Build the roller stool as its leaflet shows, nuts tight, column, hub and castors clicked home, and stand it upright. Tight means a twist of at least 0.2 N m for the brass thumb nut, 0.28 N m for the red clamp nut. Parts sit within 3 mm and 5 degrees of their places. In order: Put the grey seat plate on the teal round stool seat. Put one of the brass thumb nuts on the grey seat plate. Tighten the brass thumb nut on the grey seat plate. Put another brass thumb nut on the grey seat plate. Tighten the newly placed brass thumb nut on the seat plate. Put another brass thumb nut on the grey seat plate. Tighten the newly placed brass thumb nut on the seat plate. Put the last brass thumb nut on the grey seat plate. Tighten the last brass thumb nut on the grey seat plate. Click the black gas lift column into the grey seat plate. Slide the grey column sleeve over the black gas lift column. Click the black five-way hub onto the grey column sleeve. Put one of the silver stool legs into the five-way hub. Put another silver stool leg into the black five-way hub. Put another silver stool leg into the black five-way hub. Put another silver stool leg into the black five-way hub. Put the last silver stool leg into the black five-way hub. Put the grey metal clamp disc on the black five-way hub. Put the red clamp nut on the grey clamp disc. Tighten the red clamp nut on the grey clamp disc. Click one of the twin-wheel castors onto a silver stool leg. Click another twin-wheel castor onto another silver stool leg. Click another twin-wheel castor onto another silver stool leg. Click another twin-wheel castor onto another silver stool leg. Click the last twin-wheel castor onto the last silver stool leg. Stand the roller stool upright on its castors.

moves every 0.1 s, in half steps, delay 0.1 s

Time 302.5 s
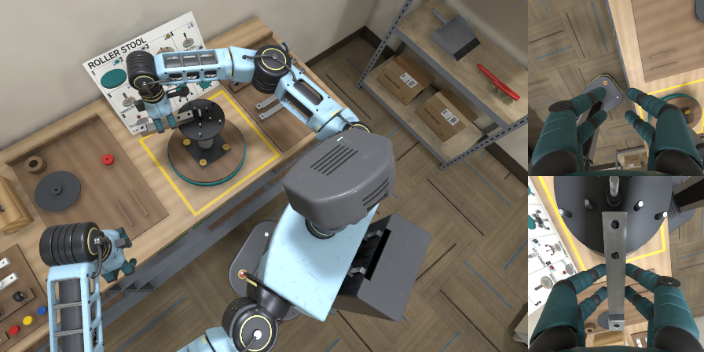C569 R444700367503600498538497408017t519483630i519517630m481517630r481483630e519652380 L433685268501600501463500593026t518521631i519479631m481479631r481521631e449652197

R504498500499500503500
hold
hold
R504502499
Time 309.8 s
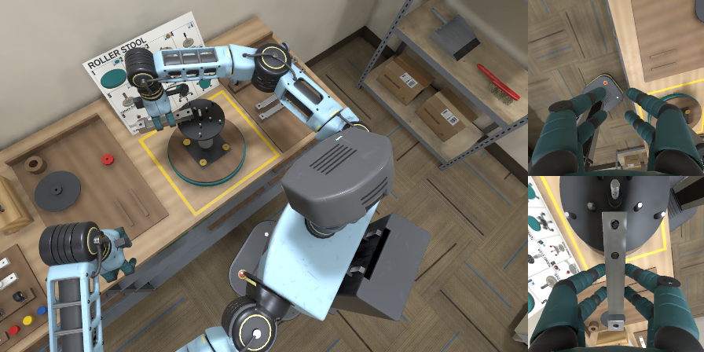C569 R444697367500600500536500407018t519482630i519516630m481516630r481483630e520651381 L433684268501600501463500593026t518521631i519479631m481479631r481521631e450652197

R504496499500502504500
R504498500
hold
hold
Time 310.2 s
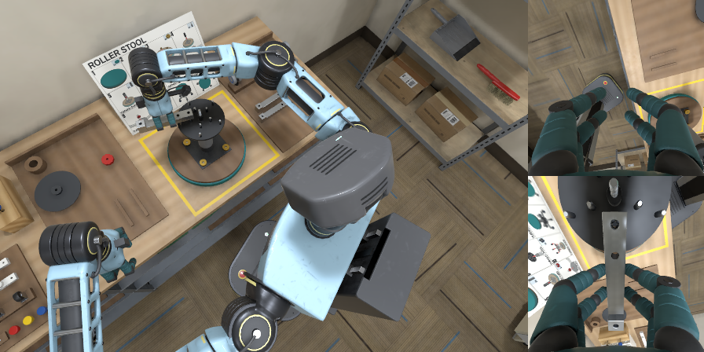C569 R444697367498600500535500406018t519482630i519516630m481516630r481483630e521651382 L433684268501600501463500593026t518521631i519479631m481479631r481521631e450652197

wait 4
R503502501
R504506500t500518492i500472486r500531483
R504510500501498502500
R504510500
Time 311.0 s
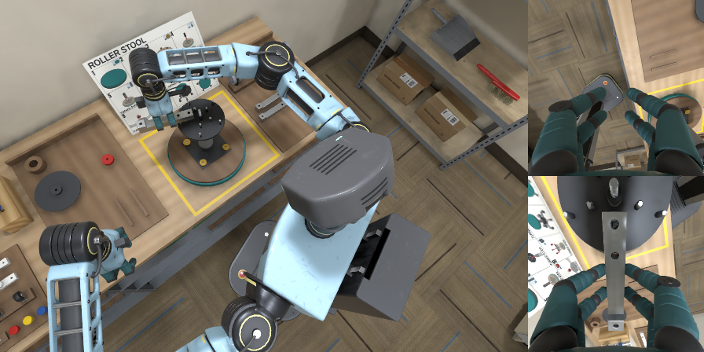C569 R444698367498600500535500406018t519483630i519516630m481516630r481483630e521651382 L433684268501600501463500593026t518521631i519479631m481479631r481521631e450652197

R504512499
R502512499
R502514499
R503514501
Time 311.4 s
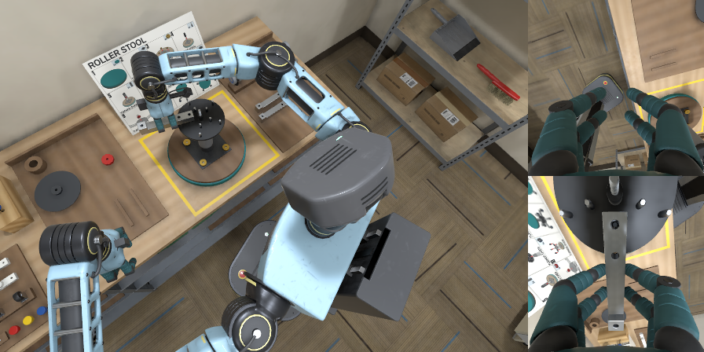C569 R444700367497600500536501407018t519483630i519516630m481516630r481483630e521652382 L433684268501600501463500593026t518521631i519479631m481479631r481521631e450652197

R504514500
R504512500
R504512500
R503512501
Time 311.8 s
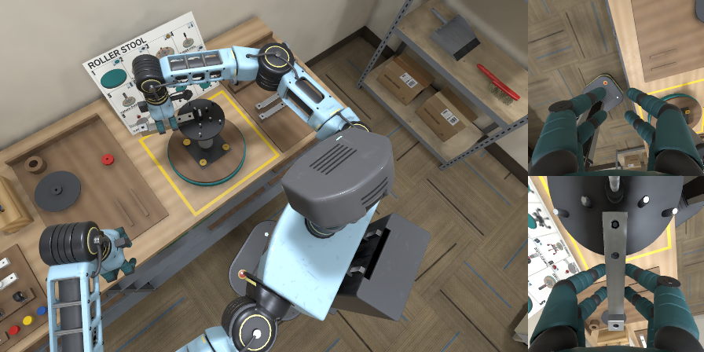C569 R444703367497600500536501407018t519483630i519516630m481516630r481483630e521654383 L433684268501600501463500593026t518521631i519479631m481479631r481521631e450652197

R503512501
R502512499
R504512499
R504510499
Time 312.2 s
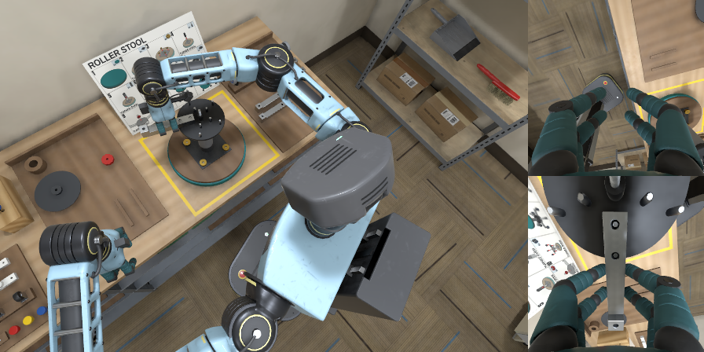C569 R444705367497600500536501407017t519483630i519516630m481516630r481483630e521654383 L433684268501600501463500593026t518521631i519479631m481479631r481521631e450652197

R503498501
hold
hold
hold
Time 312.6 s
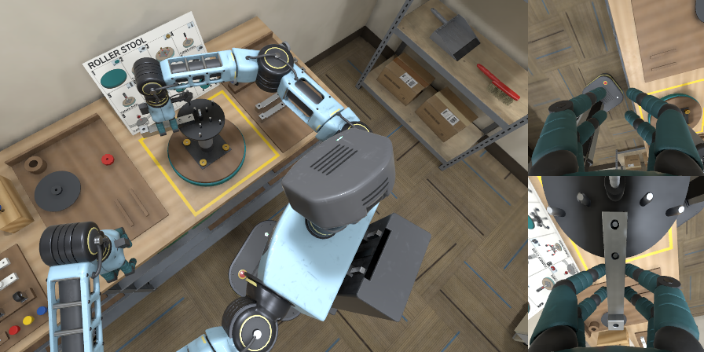C569 R444705367497600500536501407018t519483630i519516630m481516630r481483630e521654382 L433685268501600501463500593026t518521631i519479631m481479631r481521631e450652197

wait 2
R504500499t500510497i500484494m500483493r500518492
R504500499500500500500t500501500i500498500m500498500r500502500
Rt500498500i500502500m500502500r500498500
Rt500496500i500504500m500504500r500496500
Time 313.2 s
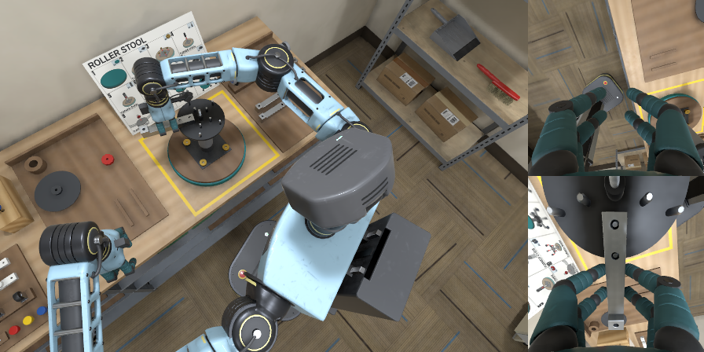C569 R444705367497600500536501407020t519481630i519517630m481518631r481481631e521654383 L433684268501600501463500593026t518521631i519479631m481479631r481521631e450652197

Rt500494500i500506500m500507500r500494500
Rt500493500i500507500m500507500r500494500
Rt500496500
Ri500503500
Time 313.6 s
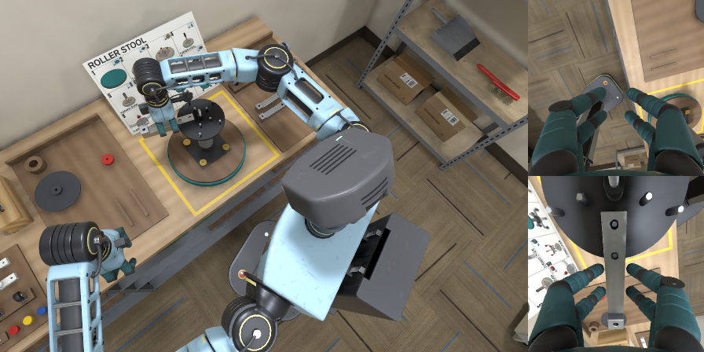C569 R444705367497600500536501407033t519474630i519524630m481524631r481475631e521654383 L433684268501600501463500593026t518521631i519479631m481479631r481521631e450652197

hold
Rt500500501i500501501
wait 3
R504482500
R508464503t500501500i500499500
